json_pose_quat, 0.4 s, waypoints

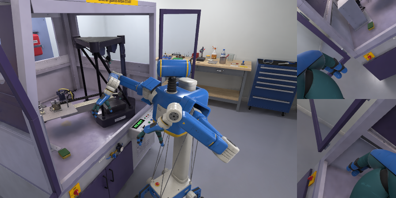R 498 -206 454, 0 0 -100, 100 0 0, 96, tips 15 -12 123, 21 106 124, 4 106 125. L 449 278 484, 0 0 -100, -70 72 0, 96, tips 15 9 124, 21 -103 125, 4 -102 125. Base. Camera 894 858 1075, -54 -73 -43, -80 60 -1
{"right": {"position": [0.498, -0.206, 0.454], "rotation": [0.000, 0.707, 0.707, 0.001], "gripper": 0.096, "thumb": [0.015, -0.012, 0.123], "index": [0.021, 0.106, 0.124], "middle": [0.004, 0.106, 0.125]}, "left": {"position": [0.449, 0.278, 0.484], "rotation": [0.000, -0.376, 0.927, -0.001], "gripper": 0.096, "thumb": [0.015, 0.009, 0.124], "index": [0.021, -0.103, 0.125], "middle": [0.004, -0.102, 0.125]}, "base": [0.000, 0.000, 0.000]}

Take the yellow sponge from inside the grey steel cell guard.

{"right": {"position": [0.497, -0.206, 0.454], "rotation": [0.001, 0.707, 0.707, 0.001]}, "left": {"position": [0.448, 0.278, 0.484], "rotation": [0.001, -0.376, 0.927, -0.001], "thumb": [0.015, 0.008, 0.125]}, "base": [0.081, -0.020, 0.003]}
